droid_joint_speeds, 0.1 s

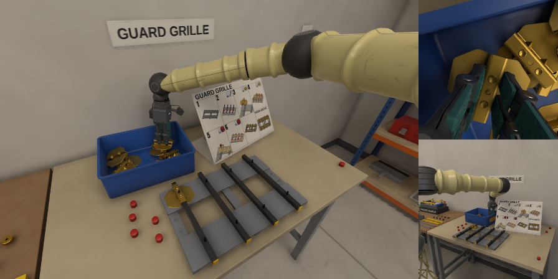R joints 76 61 86 67 97 71 -13, 808 -624 74, 2 11 -99, -30 95 10, 20. Torso joints 749. Base. Camera 374 -73 555, 30 -75 -58, -92 -38 1

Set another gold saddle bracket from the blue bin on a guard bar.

[0.18, 0.06, 0.14, 0.12, -0.13, 0.39, 0.30, 1.00, -0.029, 0.000, 0.000, 0.00]
